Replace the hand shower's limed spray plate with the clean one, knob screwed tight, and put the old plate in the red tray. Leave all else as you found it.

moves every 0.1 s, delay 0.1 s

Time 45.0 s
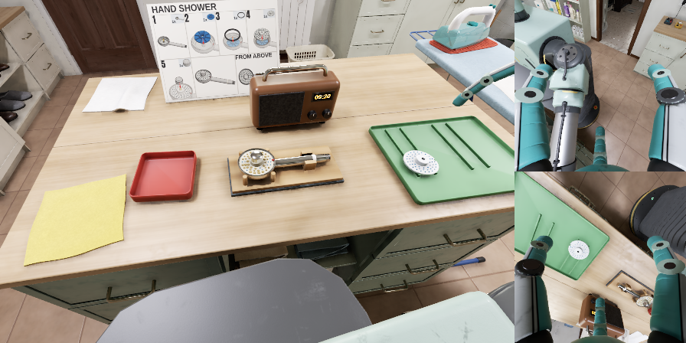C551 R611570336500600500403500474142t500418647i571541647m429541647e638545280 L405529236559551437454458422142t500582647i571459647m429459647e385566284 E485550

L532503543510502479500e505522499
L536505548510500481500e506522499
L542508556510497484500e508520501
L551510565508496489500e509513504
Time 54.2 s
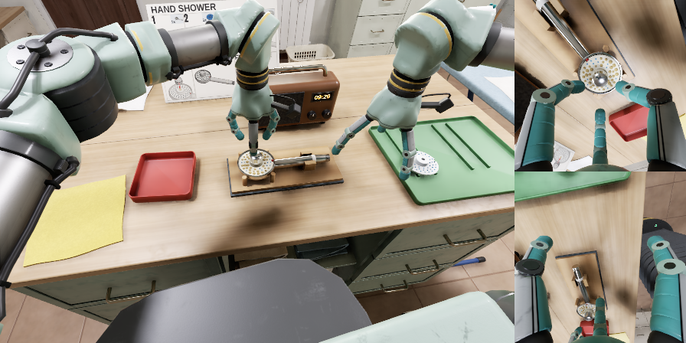C551 R565600346501600500450501413142t500418647i571541647m429541647e622540305 L499604357500600500502500400051t500534646i529483646m471483646e447540309 E485550

L501513498t500484495i482511492m518511492
L501514497t500505503i507496503m493496503
L501514497
L501514497
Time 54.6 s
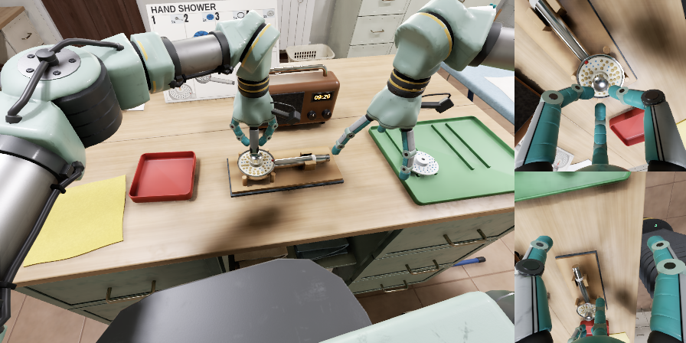C551 R565600346501600500450501413142t500418647i571541647m429541647e622540305 L499608357500600500502500400030t500525645i519489644m481489644e447543309 E485550

L501513498
L501513498
L500513498
L500512498e504514501
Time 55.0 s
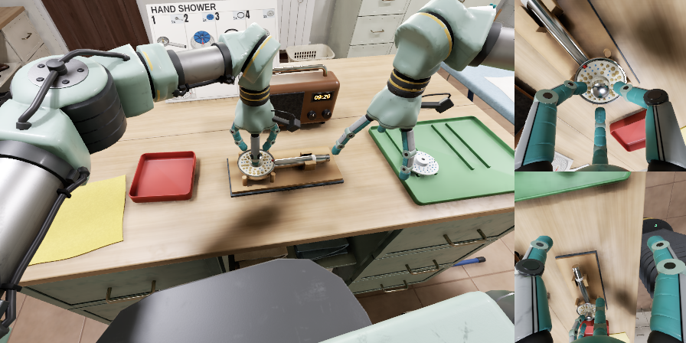C551 R565600346501600500450501413142t500418647i571541647m429541647e622540305 L500612357500600500502500400045t500531647i526485646m474485646e447546310 E485550

L500510498
L500508498
L500505498
hold
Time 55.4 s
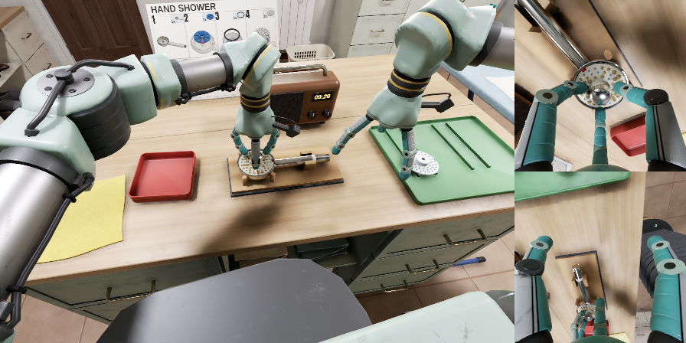C551 R565600346501600500450501413142t500418647i571541647m429541647e622540305 L500615357500600500502500400046t500531647i527485646m473485646e447549310 E485550

hold
hold
L499499498t500495499i497502500m503502500
L500500497t500494499i496502500m504502500
Lt500495500i496502500m504502500
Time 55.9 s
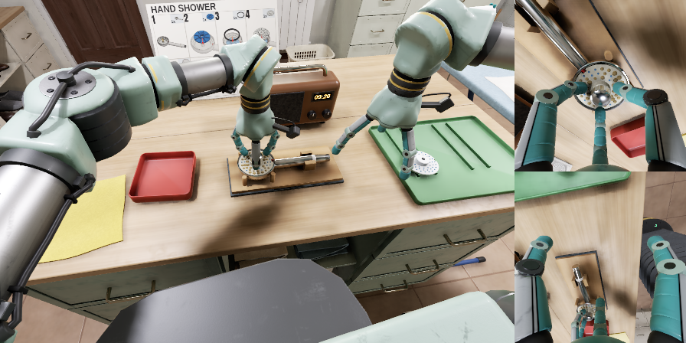C551 R565599346501600500450501413142t500418647i571541647m429541647e622540305 L500616357500600500502500400042t500529647i525485646m475485646e447550310 E485550

Lt500496500i496502500m504502500
L499499498t500496500i496502500m504502500
Lt500495500i496502500m504502500
Lt500496500i496502500m504502500
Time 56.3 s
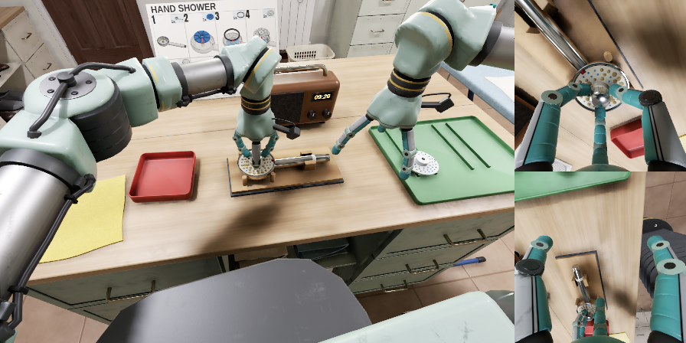C551 R565599346501600500450501413142t500418647i571541647m429541647e622540305 L500616357500600500502500400031t500523646i521488646m479488646e447550310 E485550

Lt500501500i496503500m504502500
Li500501500m504503500
Lt500493497i492505496m508505496
Lt500478490i476514485m523514485
Lt500469482i464520472m534520472
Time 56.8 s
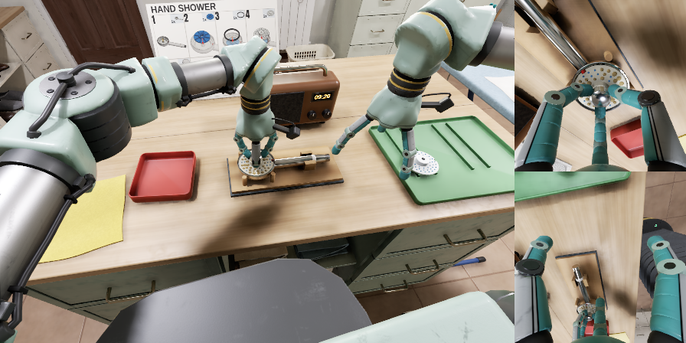C551 R565600346501600500450501413142t500418647i571541647m429541647e622540305 L500616357500600500502500400025t500521646i518490646m483490646e447550310 E485550

Lt500475487i470517480m528517480
Lt500475486i469517478m529518478
Lt500473483i468518474m531519474
Lt500470481i464521469m534521470
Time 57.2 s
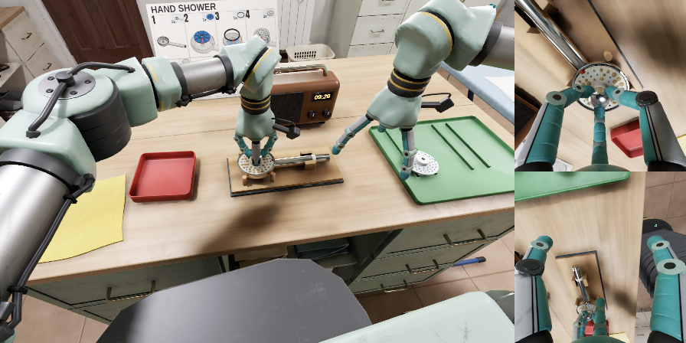C551 R565599346501600500450501413142t500418647i571541647m429541647e622540305 L500616357500600501502501400020t500518645i516490646m485490645e447550310 E485550

L499500498499499500500t500469480i463522467m536522468
L499500498499494500500m536522467
L499500498499487500500t500470480
L499500498499480500500
